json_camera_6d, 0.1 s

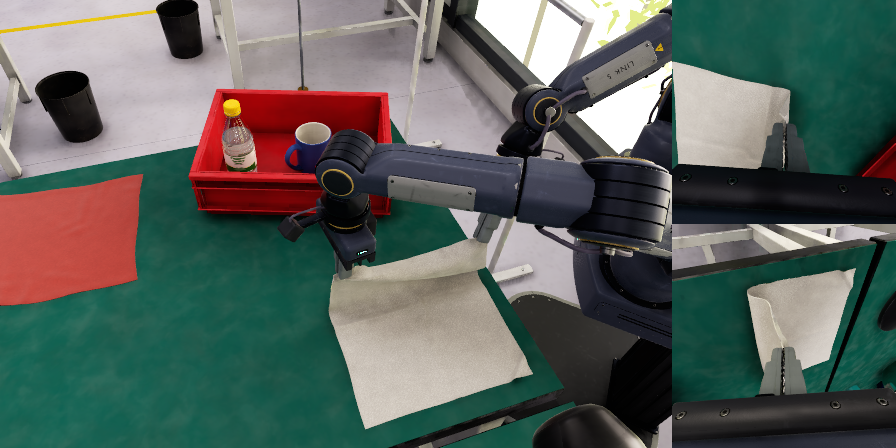R 252 18 869, -30 89 34, 33 43 -84, 2. L 12 72 814, -1 67 74, -41 -68 61, 2. Camera 791, 1 -67 -75
{"right": {"position": [0.252, 0.018, 0.869], "rotation": [0.897, 0.140, 0.419, 0.327, 0.426, -0.844], "gripper": 0.002}, "left": {"position": [0.012, 0.072, 0.814], "rotation": [-0.910, 0.301, -0.284, -0.413, -0.679, 0.606], "gripper": 0.002}}

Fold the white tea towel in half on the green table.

{"right": {"position": [0.258, 0.027, 0.852], "rotation": [0.855, 0.114, 0.506, 0.428, 0.398, -0.812], "gripper": 0.003}, "left": {"position": [0.018, 0.082, 0.796], "rotation": [-0.943, 0.241, -0.229, -0.333, -0.703, 0.629], "gripper": 0.003}}
